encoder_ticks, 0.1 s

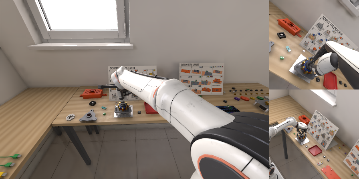R joints -26 -3 108 -36 48 24, 584 210 120, 3 -1 -100, 100 3 3, 0, tips 22 53 176, 22 83 178, 9 64 89, -14 61 79, -32 60 72. Torso joints 280. Base. Camera 30 153 586, 83 -4 -56, -5 -100 0
1753,2012,3279,1638,2595,2325,0,22,53,176,22,83,178,9,64,89,-14,61,79,-32,60,72,280,0,0,2048

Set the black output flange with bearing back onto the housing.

1748,2013,3278,1622,2603,2347,0,23,66,171,24,70,173,9,64,89,-15,61,79,-31,60,72,280,0,0,2048
